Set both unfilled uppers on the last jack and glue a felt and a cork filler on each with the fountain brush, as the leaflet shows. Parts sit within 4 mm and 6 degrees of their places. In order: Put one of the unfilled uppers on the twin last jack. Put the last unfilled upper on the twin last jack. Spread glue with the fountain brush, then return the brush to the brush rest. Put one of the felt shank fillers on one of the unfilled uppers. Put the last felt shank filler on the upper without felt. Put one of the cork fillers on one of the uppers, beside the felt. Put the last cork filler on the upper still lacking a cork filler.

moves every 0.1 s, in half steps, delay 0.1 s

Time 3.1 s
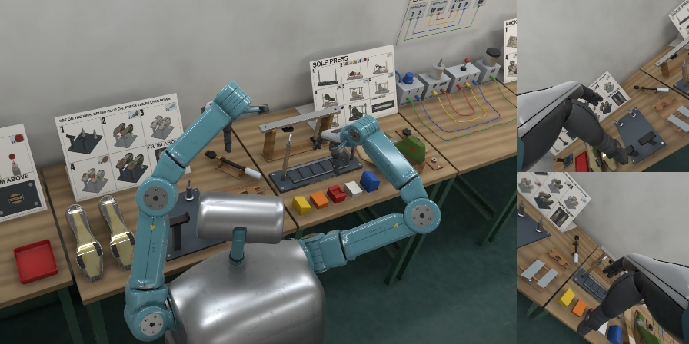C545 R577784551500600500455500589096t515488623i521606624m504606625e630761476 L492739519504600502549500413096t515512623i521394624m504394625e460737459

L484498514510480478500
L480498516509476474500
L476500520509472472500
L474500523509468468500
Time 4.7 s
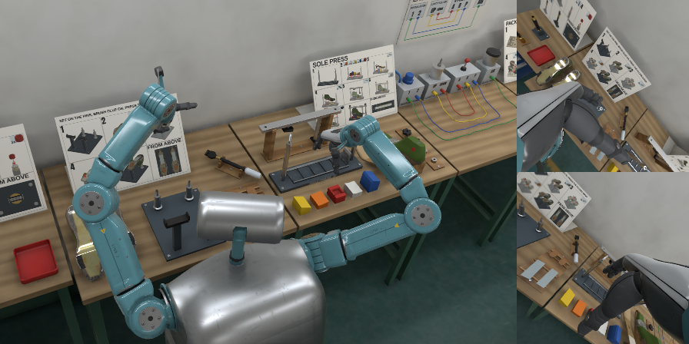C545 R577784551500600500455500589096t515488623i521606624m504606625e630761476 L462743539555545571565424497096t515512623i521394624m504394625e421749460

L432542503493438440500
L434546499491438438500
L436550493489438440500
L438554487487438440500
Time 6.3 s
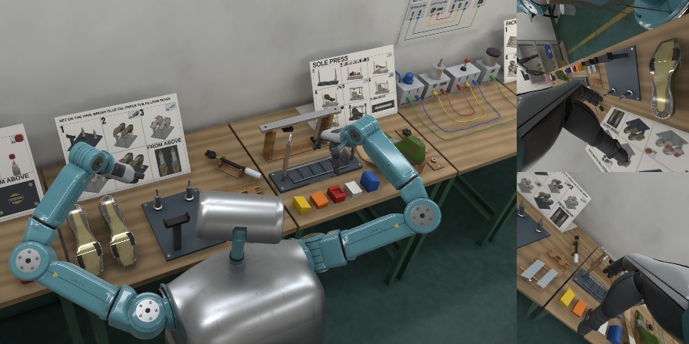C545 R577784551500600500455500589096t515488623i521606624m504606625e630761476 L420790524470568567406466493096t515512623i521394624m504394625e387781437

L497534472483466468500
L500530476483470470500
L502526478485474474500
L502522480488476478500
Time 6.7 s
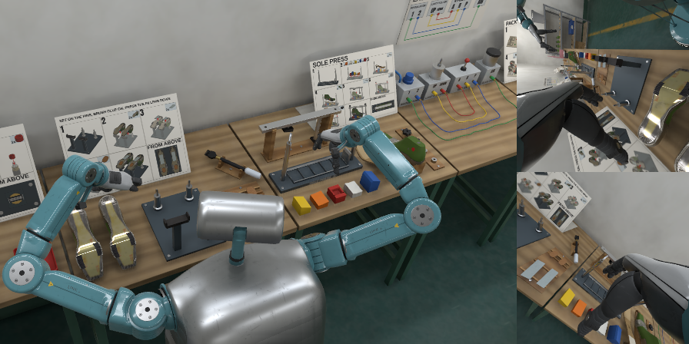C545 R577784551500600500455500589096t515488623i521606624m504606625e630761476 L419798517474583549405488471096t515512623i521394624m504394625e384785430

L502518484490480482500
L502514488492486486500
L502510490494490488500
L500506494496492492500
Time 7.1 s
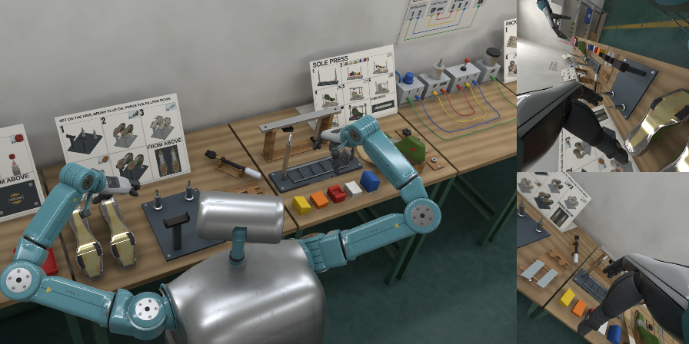C545 R577784551500600500455500589096t515488623i521606624m504606625e630761476 L420802513479590539409497458096t515512623i521394624m504394625e383787427

hold
hold
L500500500
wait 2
L498510502502500502500t500496501i500505501m500505500
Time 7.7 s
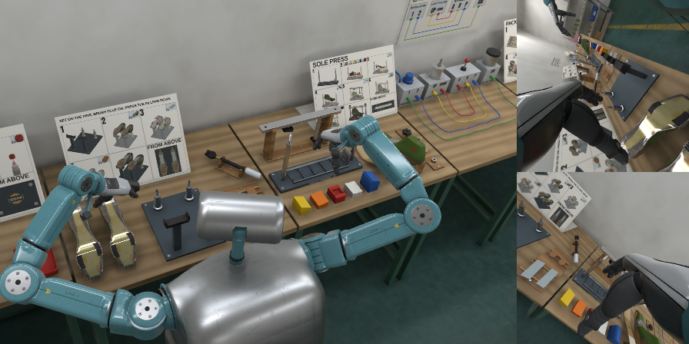C545 R577784551500600500455500589096t515488623i521606624m504606625e630761476 L420803512481591536411500455096t515512623i521394624m504394625e383787426

L498520504504500502500
L496526504506500504500t500496501i500506501m500505500
L496530504508500504500t500495500i500504500m500505500
L494536506510500504500t500495501i500502500m500501500
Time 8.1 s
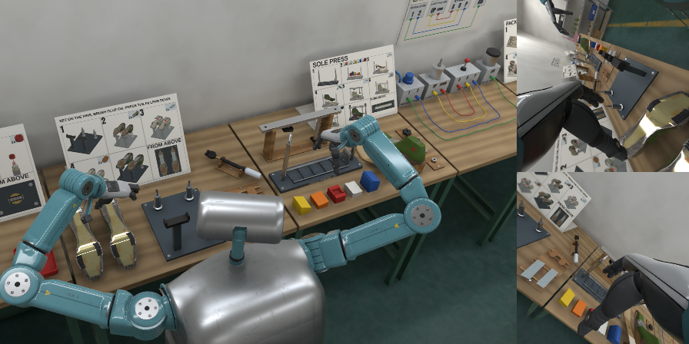C545 R577784551500600500455500589096t515488623i521606624m504606625e630761476 L419807513480590539411500455094t515508624i521400625m504399625e382789424

L494542510510500504500t500486502i500508501m500504500
L492546510508502504500t500498500i500501500m500501500
L492548512508500504500t500493501i500505501m500504500
L492550512508500504500t500505499i500497499m500501500
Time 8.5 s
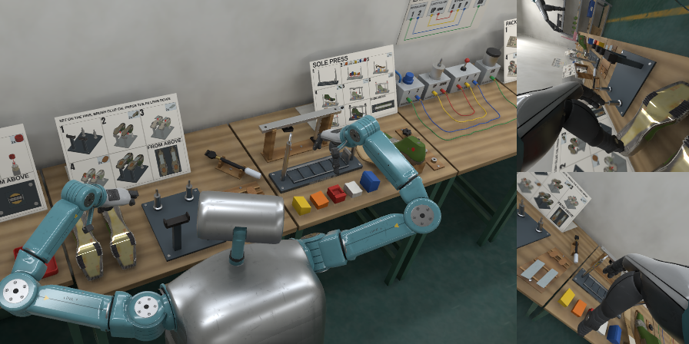C545 R577784551500600500455500589096t515488623i521606624m504606625e630761476 L418815515477586545411500455078t515498626i521407626m504403625e382793421

L492552514506500504500t500505499
L492552514504500502500m500499500
L492550516504500502500i500498500
L492550518
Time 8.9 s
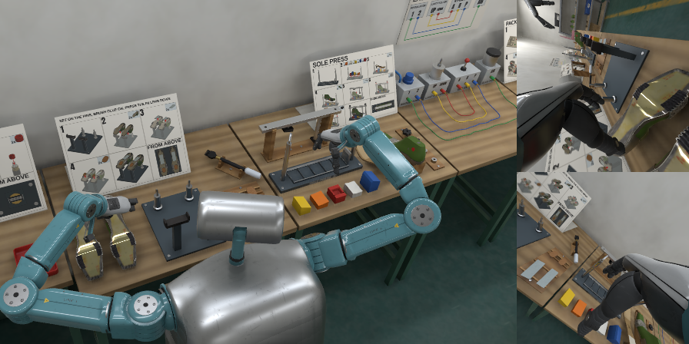C545 R577784551500600500455500589096t515488623i521606624m504606625e630761476 L416826518475584549411500455084t515503625i521404625m504404625e381797420

L492550516
L492548514
L492544514
L492540514
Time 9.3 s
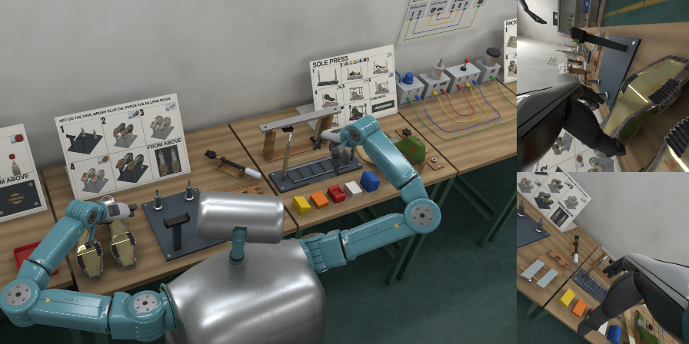C545 R577784551500600500455500589096t515488623i521606624m504606625e630761476 L415837521475583550411500455085t515503624i521403625m504403625e382802422

L494536510
L496530508
L496524508
L498514506
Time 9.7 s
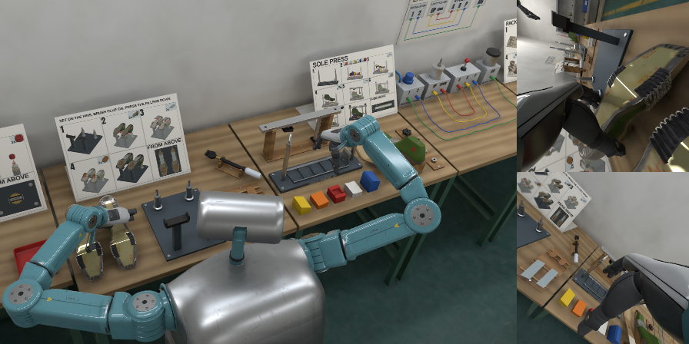C545 R577784551500600500455500589096t515488623i521606624m504606625e630761476 L413845524475583550411500455085t515503624i521403625m504403625e382805423

hold
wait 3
Lt500498500i500502500m500503500
Lt500495500i500505500m500505500
Lm500505500
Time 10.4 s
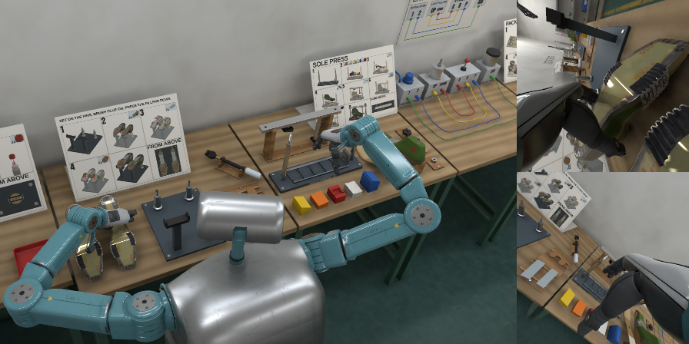C545 R577784551500600500455500589096t515488623i521606624m504606625e630761476 L413846525475583550411500455084t515503624i521403626m504404625e382805424

Lt500496500i500504500m500505500
Lt500496500i500504500m500505500
Lt500496500i500504500m500505500
Lt500496500i500504500m500505500
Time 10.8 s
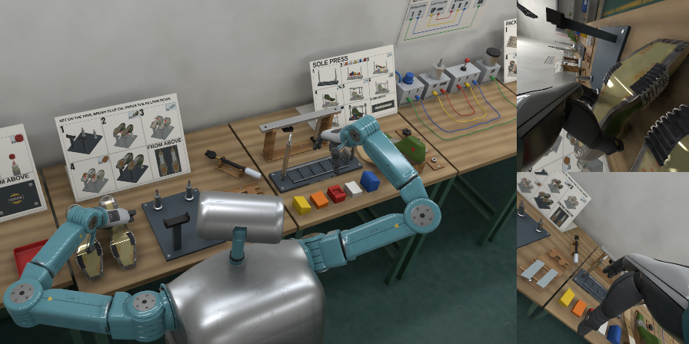C545 R577784551500600500455500589096t515488623i521606624m504606625e630761476 L413846525475583550411500455072t515497625i521409626m504411625e382805424

Lt500496500i500505500m500505500
Lt500496500i500505500m500505500
Lt500496500i500505500m500505500
Lt500496500i500505500m500505500
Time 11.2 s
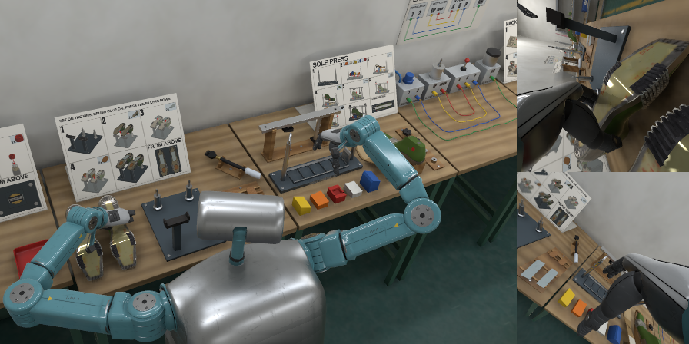C545 R577784551500600500455500589096t515488623i521606624m504606625e630761476 L413846525475583550411500455061t515492625i521415625m504417625e382805424

Lt500496500i500505500m500501500
Lt500501500i500505500
Lt500496500i500502500m500502500
Lt500485499i500509499m500506499
Lt501473496i500516498m500510498
Lt502471494i500518496m500511497
Lt502470494i499520496m500513497
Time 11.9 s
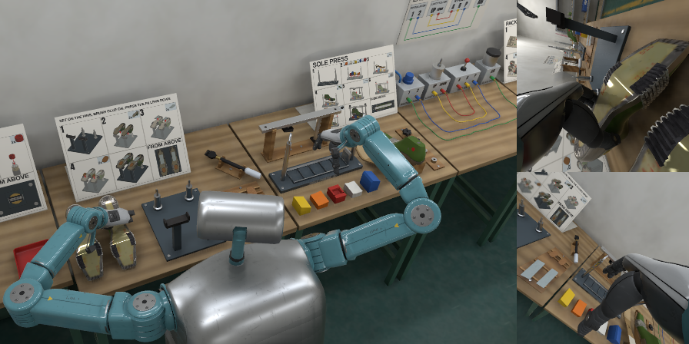C545 R577784551500600500455500589096t515488623i521606624m504606625e630761476 L413847525475583550411500455052t516487624i521421625m504420625e382805424

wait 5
L498498498
hold
hold
hold
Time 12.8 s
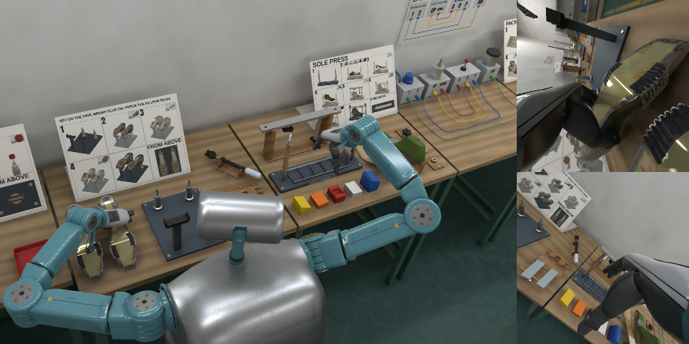C545 R577784551500600500455500589096t515488623i521606624m504606625e630761476 L413847525475583550411500455052t516488625i521421625m504420625e382805424

L500490500
L500480500498500498500
L500472500498500498500
L502468500496500498500
L500464500494500498500t499470494m500511498
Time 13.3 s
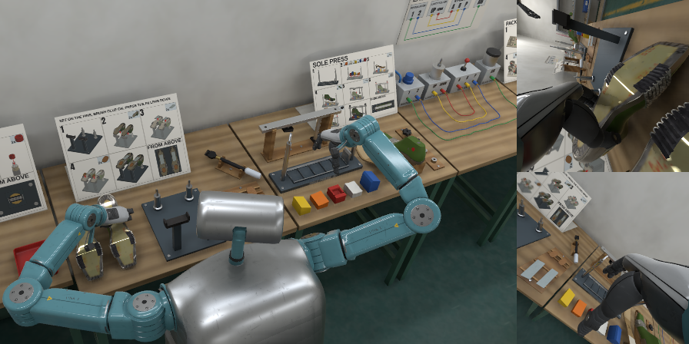C545 R577784551500600500455500589096t515488623i521606624m504606625e630761476 L413844525476584549411500455052t517488625i521421625m504421625e382804424

L498460500494500496500
L500462500494500496500
L502462500492500496500
L502460500490500496500
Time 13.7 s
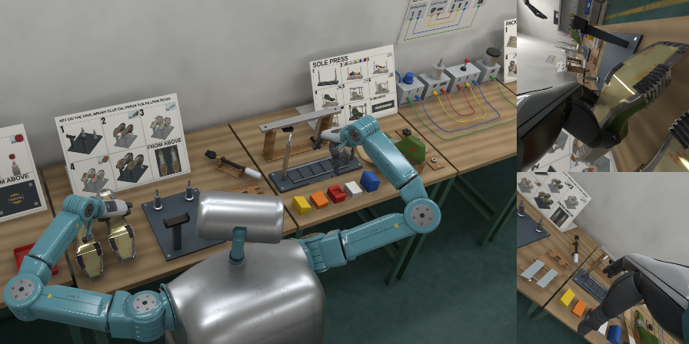C545 R577784551500600500455500589096t515488623i521606624m504606625e630761476 L412836524477586545411500455052t516488625i521422625m504421625e382802426

L502458502490500496500
L502460500490500496500
L504460500490498494500
L504460502488498494500
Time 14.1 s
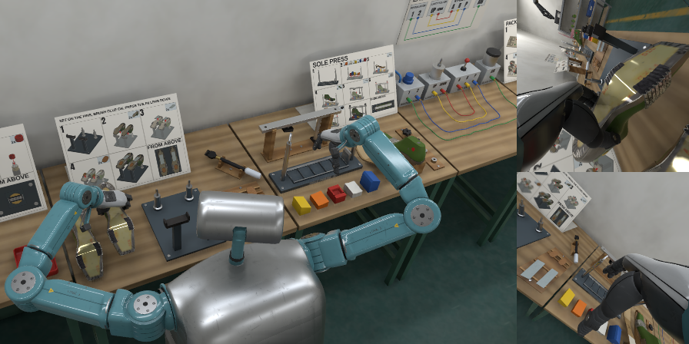C545 R577784551500600500455500589096t515488623i521606624m504606625e630761476 L413829524480590538411500455052t516488625i521422625m504421625e383798430

L506460502488500494500
L506460502488500494500
L504462500488500494500
L504464500488500494500
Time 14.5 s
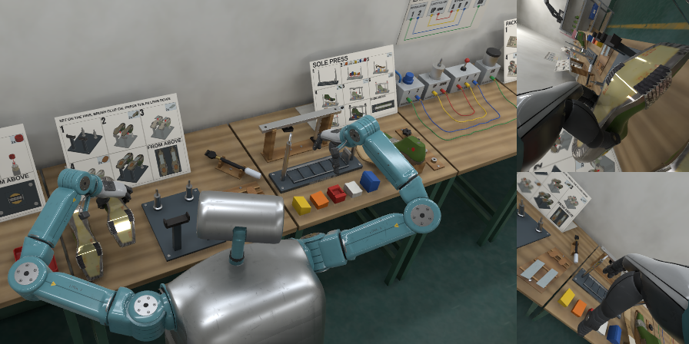C545 R577784551500600500455500589096t515488623i521606624m504606625e630761476 L414821525484594530411500454052t516488625i521422625m504421625e384795435

L506466502488500494500
L508468502488498494500
L508472500488498494500
L508474500488500494500
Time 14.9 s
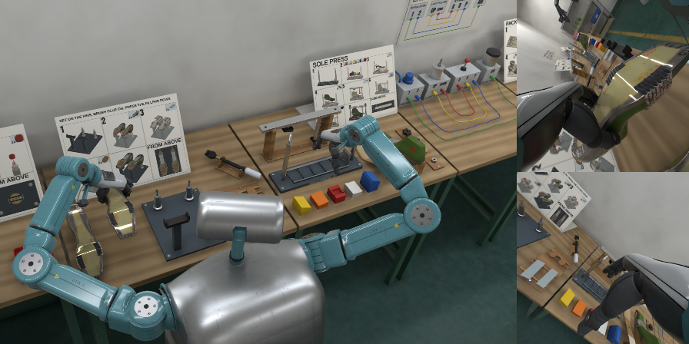C545 R577784551500600500455500589096t515488623i521606624m504606625e630761476 L415814525488597521411499454052t515488625i521422625m504421625e386791441

L506476500490500496500
L504480500492500496500
L504484500492500498500
hold
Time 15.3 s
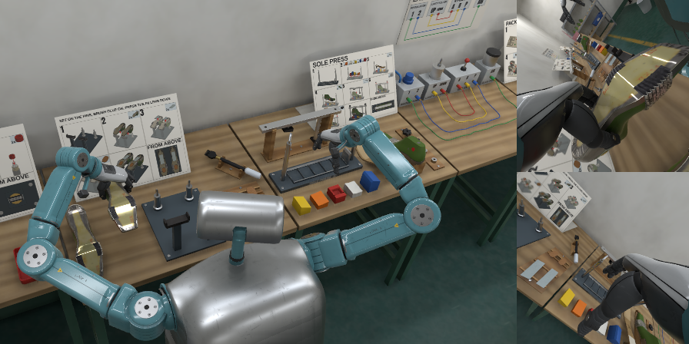C545 R577784551500600500455500589096t515488623i521606624m504606625e630761476 L417810524492599514411499454052t515488625i521422625m504421625e388788445

L502494500
hold
hold
L510496504500500498500e502494502
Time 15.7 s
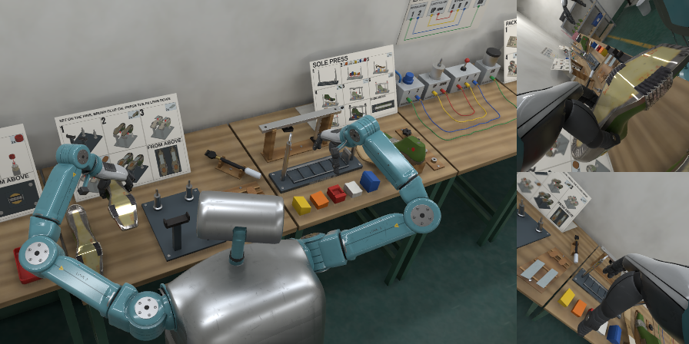C545 R577784551500600500455500589096t515488623i521606624m504606625e630761476 L417809524492599512411498454052t515488625i521422625m504421625e389787446

L518498508
L526498511498500498500
L530496515
L532496517498500498500
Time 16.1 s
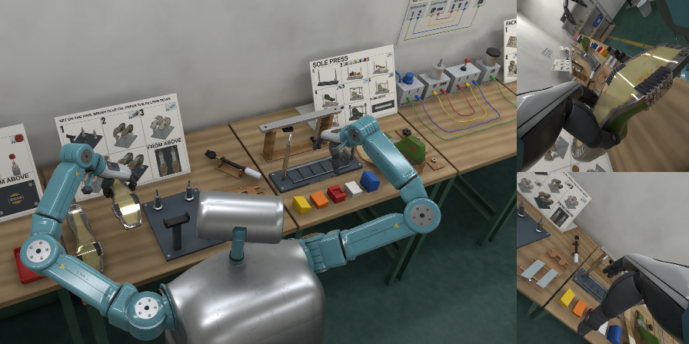C545 R577784551500600500455500589096t515488623i521606624m504606625e630761476 L420809526493599511411499454052t515488625i521422625m504421625e390787447

L534494519496500498500
L538494519496500496500
L540494521
L544496521498500498500
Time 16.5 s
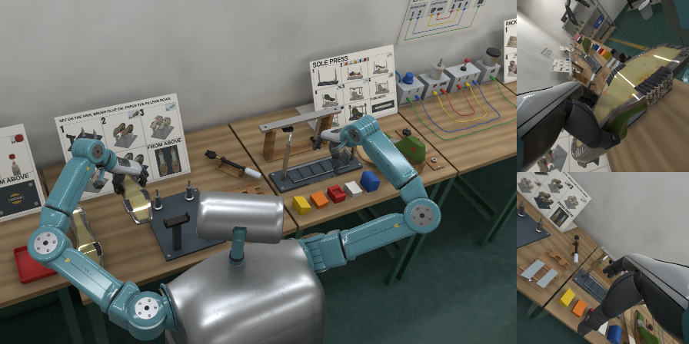C545 R577784551500600500455500589096t515488623i521606624m504606625e630761476 L428809530495599509411500454052t515488625i521422625m504421625e393786453

L546496521498500498500
L550496523
L550496525498498498500
L553496527
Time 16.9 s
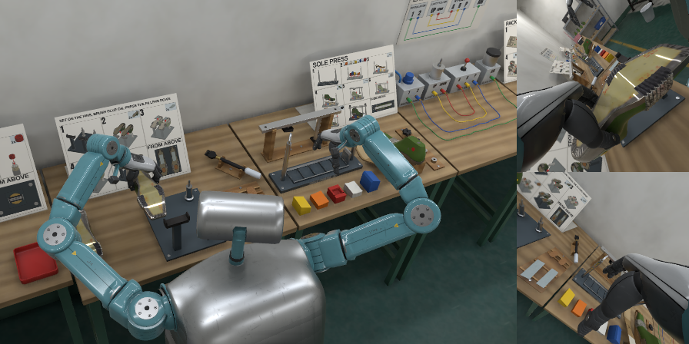C545 R577784551500600500455500589096t515488623i521606624m504606625e630761476 L438809535496600508411500454052t515488625i521422625m504421625e397785459

L555498527500500498500
L553498527
L551498527
L552498525
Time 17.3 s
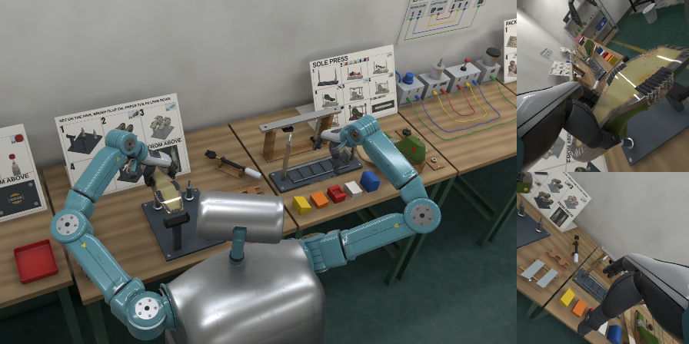C545 R577784551500600500455500589096t515488623i521606624m504606625e630761476 L449809541497600507411501454052t515488625i521422625m504421625e403784466

L554498523
L554498525
L552498525
L548500523
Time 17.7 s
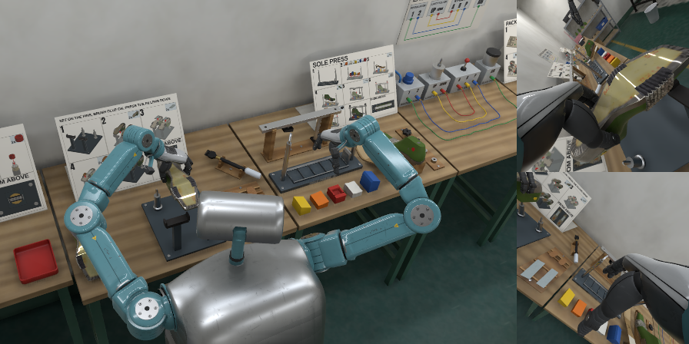C545 R577784551500600500455500589096t515488623i521606624m504606625e630761476 L461809546497600507411501454052t515488625i521422625m504421625e411782473

L542500519
L536500515
L532502513
L528510511
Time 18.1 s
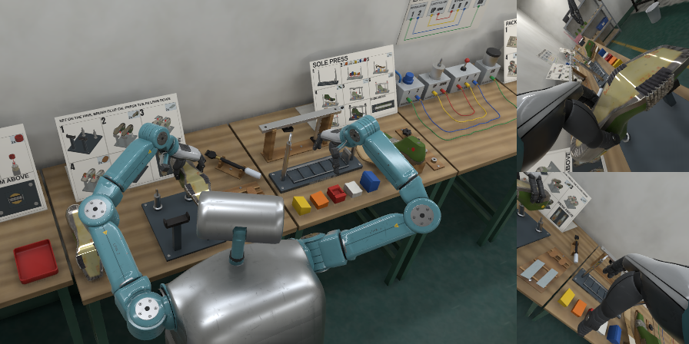C545 R577784551500600500455500589096t515488623i521606624m504606625e630761476 L470810551497600507411501454052t515488625i521422625m504421625e418782478

L522518512
L518520510
L516516506
L508508502
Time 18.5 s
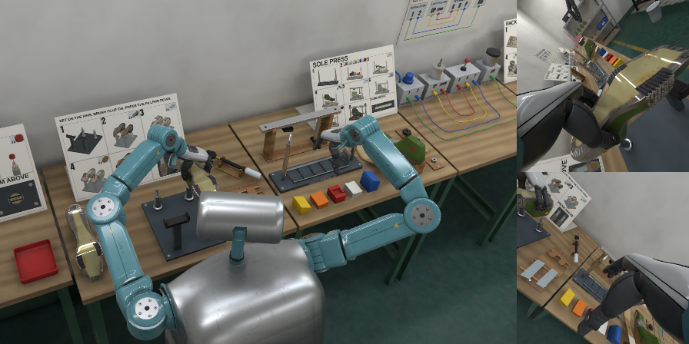C545 R577784551500600500455500589096t515488623i521606624m504606625e630761476 L476814553497600507411501454052t515488625i521422625m504421625e422783480

L502500500
hold
hold
L500498500498500498500
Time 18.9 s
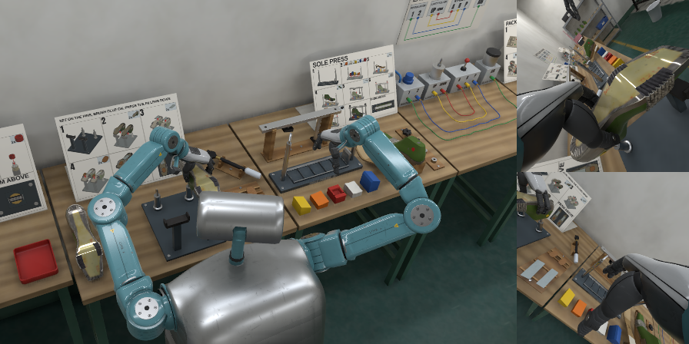C545 R577784551500600500455500589096t515488623i521606624m504606625e630761476 L477816554497600507411501454052t515488625i521422625m504421625e422784481

L500500500496500498500
L500500502494500498500
L500500502496500496500
L500502500498500498500
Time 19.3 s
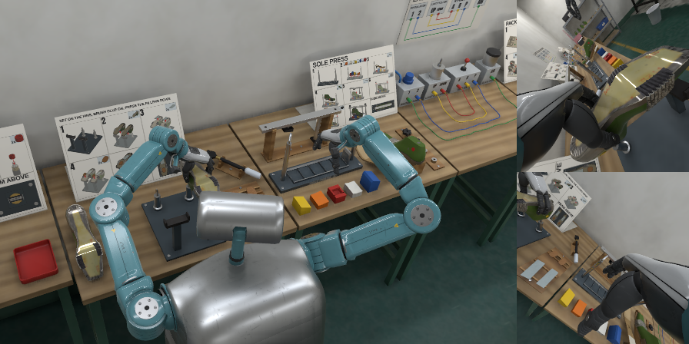C545 R577784551500600500455500589096t515488623i521606624m504606625e630761476 L477816554499600504411501454052t514488625i521422625m504421625e423785481

L500504498
L500504498
L500504500
L500504500
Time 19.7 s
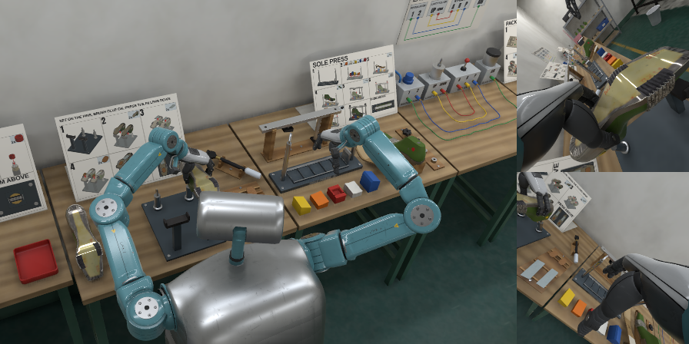C545 R577784551500600500455500589096t515488623i521606624m504606625e630761476 L477818554499600504411501454052t514488625i521422625m504421625e423786481

L502504500
L500506500498500500500
L500506502
L500508502
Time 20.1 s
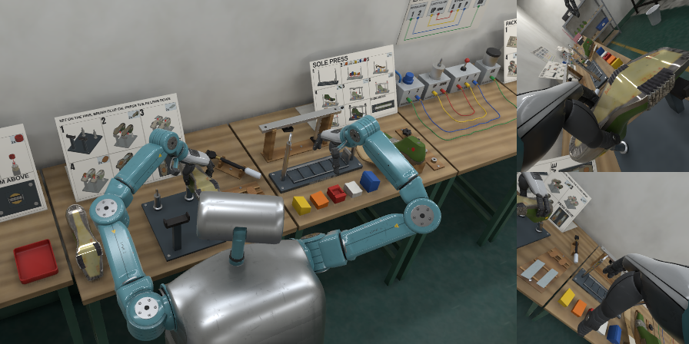C545 R577784551500600500455500589096t515488623i521606624m504606625e630761476 L477819554499600503411501454052t515488625i521422625m504421625e423786482

L502504500
hold
hold
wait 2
L502504498
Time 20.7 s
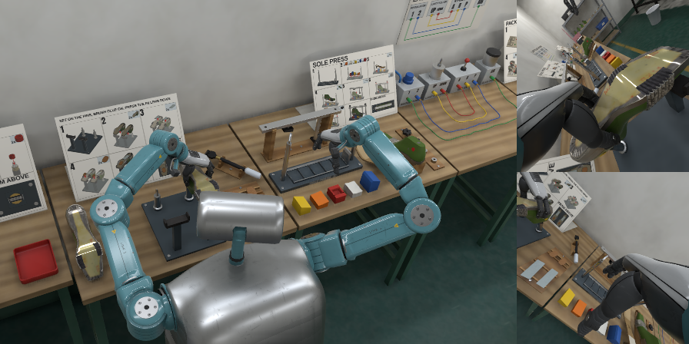C545 R577784551500600500455500589096t515488623i521606624m504606625e630761476 L477821554499600503411500454052t515488625i521422625m504421625e423787482

L502510498
L500512498
L500510498
L500508500
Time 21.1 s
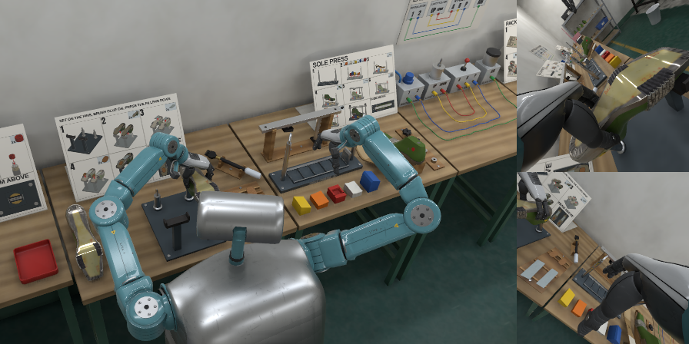C545 R577784551500600500455500589096t515488623i521606624m504606625e630761476 L477823554499600503411500454052t515488625i520422625m504421625e423788482

L500506500
L500506500
L500504500
L500506500
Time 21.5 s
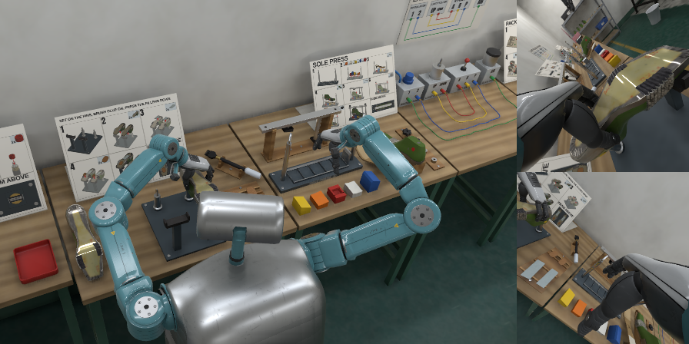C545 R577784551500600500455500589096t515488623i521606624m504606625e630761476 L477825554499600503411501454051t515488625i520422625m504421625e422789482

L502506502
hold
L500506502500502498500
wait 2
L500508500500500500500t501477496i500514498m501508499
